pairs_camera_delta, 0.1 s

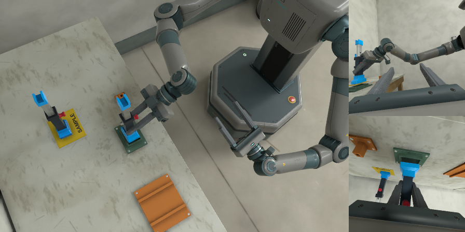R -166 40 1114, -76 59 27, 52 80 -31, 30. L 196 -14 1184, -59 -80 -8, 76 -58 29, 90. Base. Camera 1914, 6 -39 -92

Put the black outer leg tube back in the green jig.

R: position x=+0 y=+1 z=+3 rotation rx=+0.1 ry=+0.0 rz=+0.0 grip=-30 | L: position x=+0 y=+0 z=+0 rotation rx=-0.1 ry=+0.0 rz=+0.0 | base forward=+0 left=+0 turn_left=+0.0
